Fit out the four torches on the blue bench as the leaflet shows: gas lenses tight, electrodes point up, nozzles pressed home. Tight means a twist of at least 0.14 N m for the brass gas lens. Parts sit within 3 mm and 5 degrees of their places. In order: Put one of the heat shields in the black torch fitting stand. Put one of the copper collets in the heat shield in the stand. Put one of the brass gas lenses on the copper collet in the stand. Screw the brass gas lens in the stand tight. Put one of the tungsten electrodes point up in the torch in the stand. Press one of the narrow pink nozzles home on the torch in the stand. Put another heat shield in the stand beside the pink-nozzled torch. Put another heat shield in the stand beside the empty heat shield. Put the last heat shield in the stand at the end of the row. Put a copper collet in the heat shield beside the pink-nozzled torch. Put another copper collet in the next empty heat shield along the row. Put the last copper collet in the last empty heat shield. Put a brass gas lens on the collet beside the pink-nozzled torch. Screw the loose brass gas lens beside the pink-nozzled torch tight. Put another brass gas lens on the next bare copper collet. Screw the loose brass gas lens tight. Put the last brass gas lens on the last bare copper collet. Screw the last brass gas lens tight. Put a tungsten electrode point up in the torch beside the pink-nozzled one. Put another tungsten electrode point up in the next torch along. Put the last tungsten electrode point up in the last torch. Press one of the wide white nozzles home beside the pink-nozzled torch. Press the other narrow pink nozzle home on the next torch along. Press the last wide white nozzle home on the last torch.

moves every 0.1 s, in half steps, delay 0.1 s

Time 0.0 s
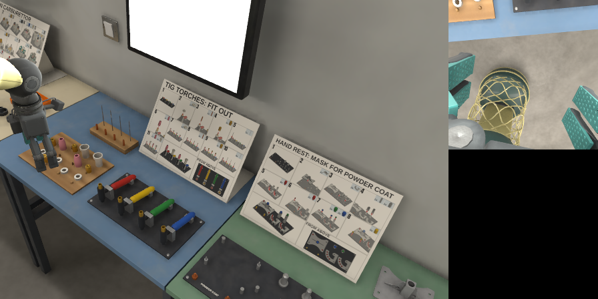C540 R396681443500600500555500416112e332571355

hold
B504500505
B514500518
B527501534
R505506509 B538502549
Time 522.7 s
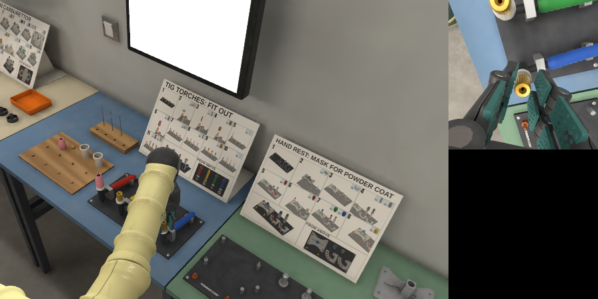C540 R477727430500600501591500542021e456666311

hold
hold
R498500501
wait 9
R498498501
hold
hold
R498498501499508498500
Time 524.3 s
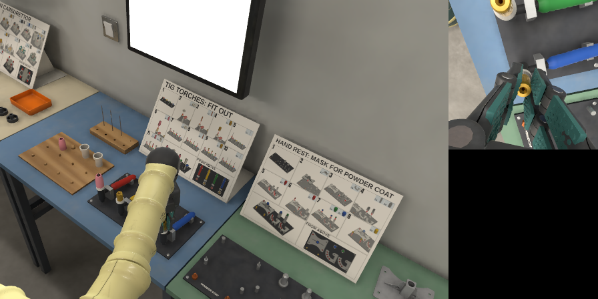C540 R477727430500600501591500542014e456666311

R498498501499536498500
R498498501500564500500
R498498501500576500500
R498498501500578500500
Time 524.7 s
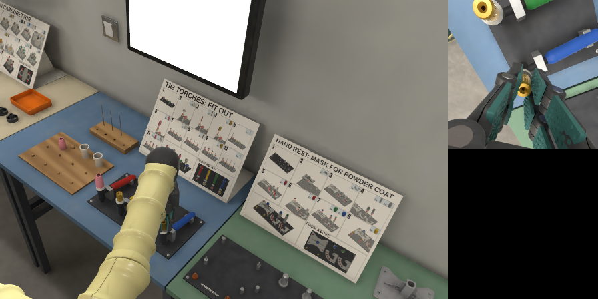C540 R477727430500600501599500517014e456664312

R498498501500578500500
R500498500500578500500
R500498500500578500500
R500498500500578500500
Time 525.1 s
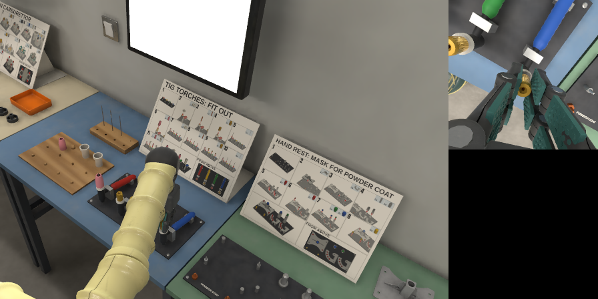C540 R477727430501600501591500459014e455662312

R498498501500578500500
R498498501500578500500
R498498501500578500500
R498498501500580500500
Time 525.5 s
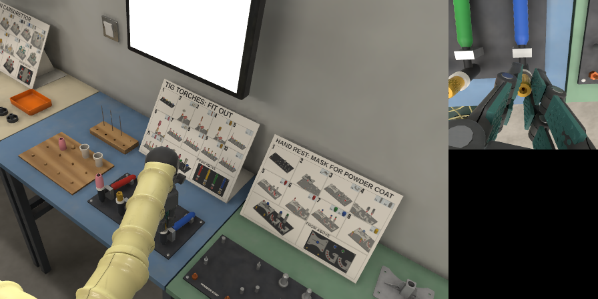C540 R477727430501600500552500415014e455661312

R498498501500580500500
R498498501500578500500
R498498501500576500500
R498498501500578500500
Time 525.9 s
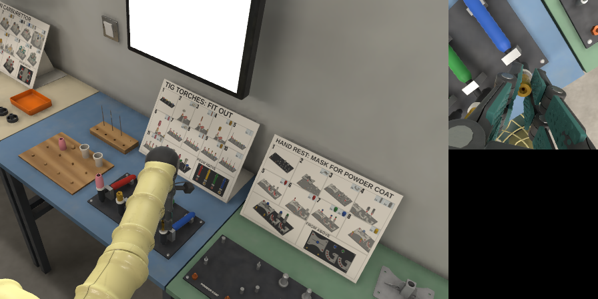C540 R477727430501600500495500400014e455659313

R498498501500578500500
R498498501500578500500
R498498501500578500500
R498498501500578500500
